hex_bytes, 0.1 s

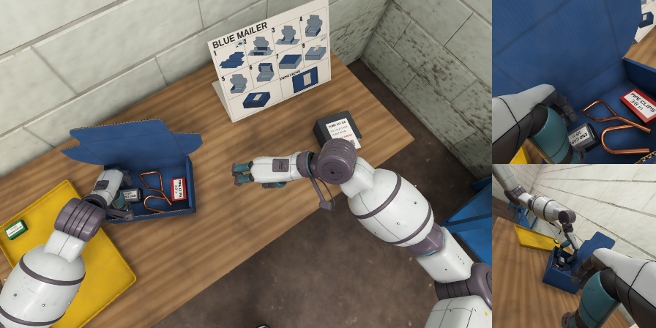R 18 805 229, -34 94 4, -93 -34 9, 59, tips 21 18 153, 30 98 154, 6 98 154. L -382 912 223, 0 100 0, 15 0 -99, 52, tips 21 -21 153, 30 -94 155, 6 -94 155. Base. Camera 978, 0 94 33, 100 0 0

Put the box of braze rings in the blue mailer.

80080080080080080080F8008008008008008008008008007B881074B8067FE81B8FA800800800800800800800800800800800800
